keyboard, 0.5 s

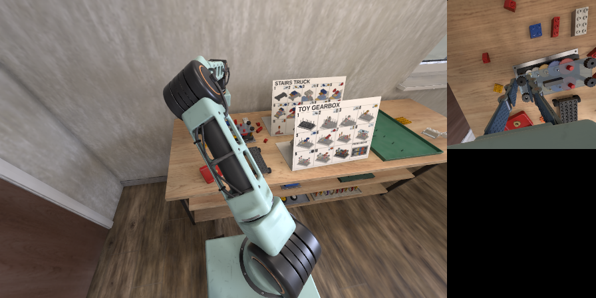R -21 503 627, 0 100 1, 97 0 25, 23. Base. Head -8 48. Camera 604, 0 74 67, 100 0 0

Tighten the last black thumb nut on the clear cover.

> z13
